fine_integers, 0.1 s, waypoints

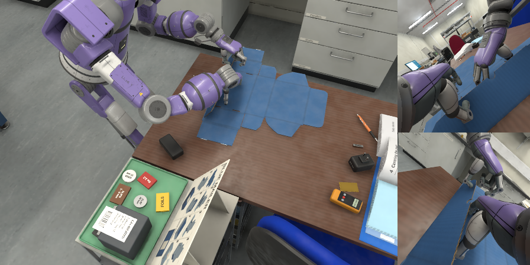R 425 141 755, 1 3 -100, -12 99 3, 96, tips 15 -11 122, 21 105 124, 4 106 125, -13 107 121. L 404 249 803, 30 -4 -95, -95 7 -30, 28, tips 16 -17 106, 16 -76 108, 6 -43 75, -10 -41 66. Base. Camera 768 -765 1771, -29 52 -80, 90 44 -4
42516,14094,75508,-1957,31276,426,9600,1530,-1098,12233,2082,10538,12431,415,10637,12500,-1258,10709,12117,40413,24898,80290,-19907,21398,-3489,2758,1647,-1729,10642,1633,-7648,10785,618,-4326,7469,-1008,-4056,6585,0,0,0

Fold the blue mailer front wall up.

42419,13909,74869,-2039,31361,276,8678,1535,-776,12256,2079,10642,12356,500,10242,12679,-1255,10726,12113,40476,24991,80199,-19895,21407,-3503,2640,1632,-1769,10626,1629,-7659,10789,620,-4325,7457,-1007,-4057,6577,8,15,3
